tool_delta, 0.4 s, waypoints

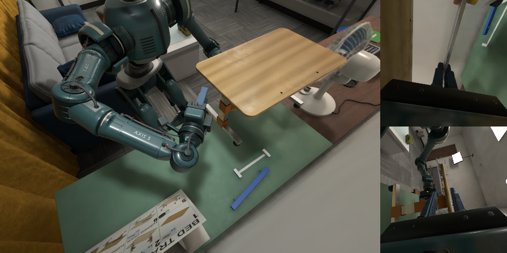R 27 386 364, 28 -1 96, -1 -100 0, 34. L 259 510 493, 53 -1 -85, 0 100 -2, 6. Base. Camera 697, -3 83 55, 100 4 0

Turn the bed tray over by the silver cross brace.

R502501500500500500500 L497560504501500500494 B500500500
